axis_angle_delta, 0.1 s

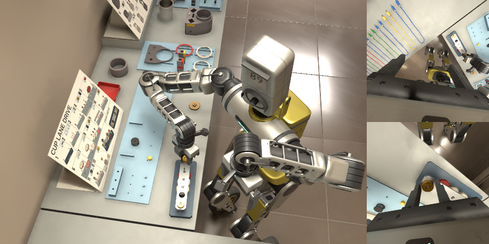R 280 -128 80, 0 0 -100, -15 99 0, 36. L 331 231 474, 0 0 -100, 0 -100 0, 110. Base. Camera 714 584 1482, -30 -50 -81, -85 52 -1

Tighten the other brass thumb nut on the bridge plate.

right position: 0.0 0.0 0.0; rotation: 0.00 0.00 1.00 26.5
left position: 0.0 0.0 0.0
base: 0.0 0.0 0.0
